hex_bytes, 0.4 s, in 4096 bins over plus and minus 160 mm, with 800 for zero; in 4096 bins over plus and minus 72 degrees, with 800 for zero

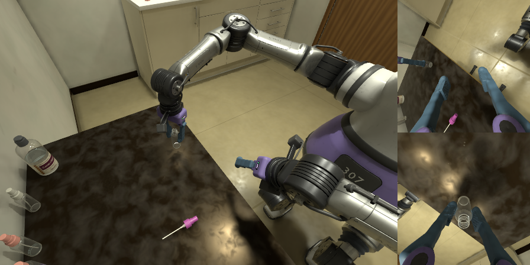R -90 501 462, 0 100 1, -87 -1 49, 29. L 139 449 292, -22 75 62, 91 39 -14, 60. Camera 578, -1 73 69, 100 1 0

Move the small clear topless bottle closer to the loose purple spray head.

9A04AA84A800800800FF574863EA3D9D892A5D3666
